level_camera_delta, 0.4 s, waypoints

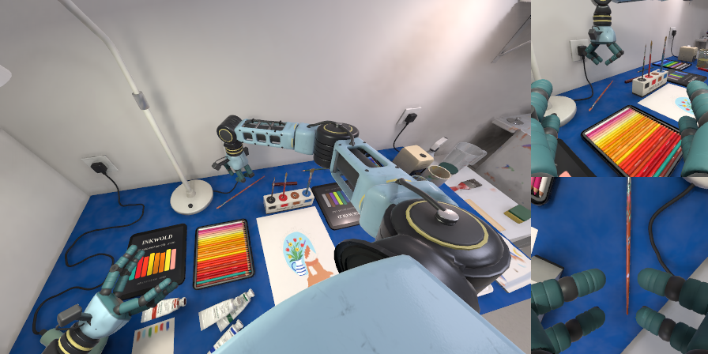R -104 536 468, 1 100 -1, -67 1 74, 22, tips 19 -17 109, 19 21 109, -19 21 109, -19 -20 109. L -274 466 114, 55 0 83, 83 0 -55, 112, tips 19 66 131, 19 -66 131, -19 -66 131, -19 66 131. Base. Head -34 49. Camera 658, 0 75 66, 100 0 0

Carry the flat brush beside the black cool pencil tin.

R497589511501500501496t500502500i500496499m500495499r500504498 L500500500 B500500500
